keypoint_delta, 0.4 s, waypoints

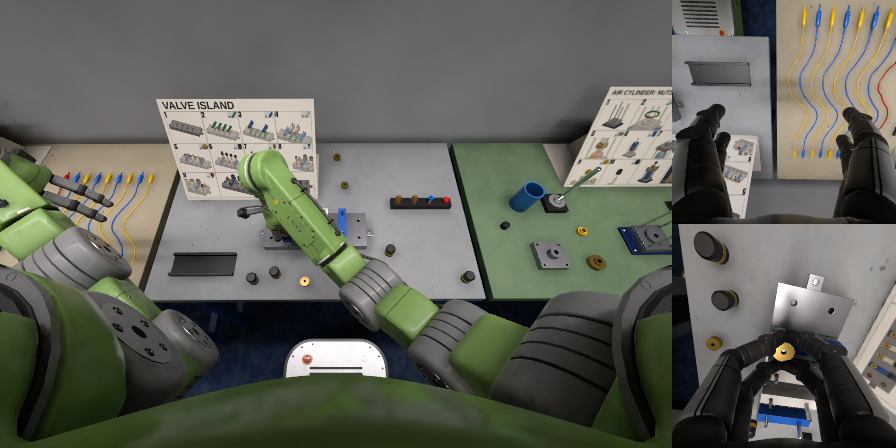R -136 679 338, 0 100 0, -23 0 97, 0, tips 19 -3 145, 18 7 148, -18 3 145, -18 -7 148. L -572 512 304, 0 100 0, -100 0 0, 126, tips 18 74 147, 18 -74 147, -18 -74 147, -18 74 147. Base. Head 0 62. Camera 764, 0 88 47, 100 0 0

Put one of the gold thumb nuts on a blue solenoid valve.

R501496499518501491481501511t500486502i500510499m500514502r500491499 L500500500 B500500500 E500500
